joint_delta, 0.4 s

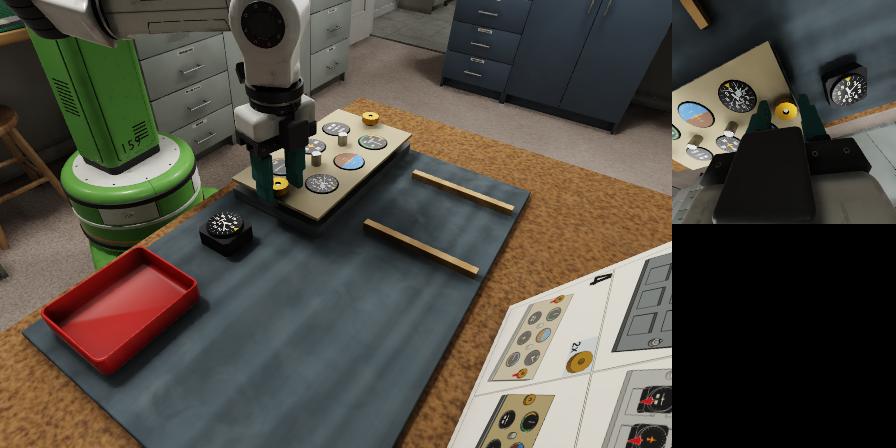R joints 85 61 -94 109 61 -96 40, 734 -278 64, 0 0 -100, -29 -96 0, 42. Torso joints 475. Camera 1037 -670 421, -35 66 -66, 87 50 4

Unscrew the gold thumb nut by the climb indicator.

R505493497500492502512500
